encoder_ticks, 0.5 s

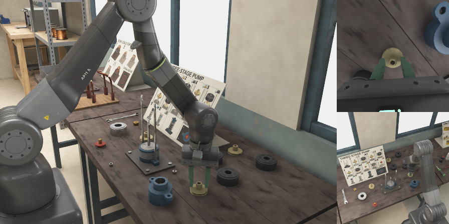R joints 4 53 90 1 37 122, 542 -93 33, 0 0 -100, -80 60 0, 37. Torso joints 472. Base. Camera 32 -769 606, 47 80 -37, 86 -51 0
2099,2648,3076,2056,2468,3435,37,472,0,0,2048

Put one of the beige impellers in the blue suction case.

2098,2637,3076,2055,2478,3436,0,472,0,0,2048
